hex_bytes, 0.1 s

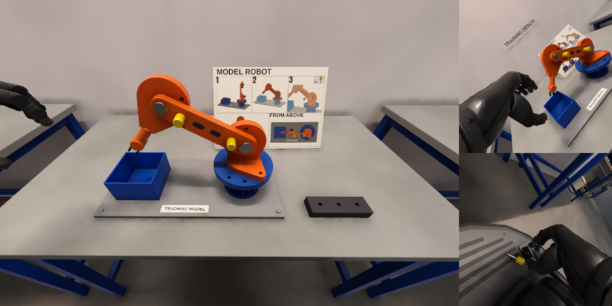R 122 893 -91, 4 100 -8, 87 0 49, 29, tips 15 25 124, 24 69 125, 7 70 125, -10 40 66, -21 39 59. L -304 144 196, 18 90 39, -39 43 -82, 60, tips 15 -9 124, 21 -84 125, 5 -84 125, -12 -85 121, -27 -87 109. Base. Head 0 29. Camera 1230, 0 66 75, 100 0 0

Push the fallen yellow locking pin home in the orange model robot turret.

7F37F48478077E07CBAF48008008008008008008008008008008008008008008008008008008008008005FF800800800800800800800800800800800800800800800800800800800800
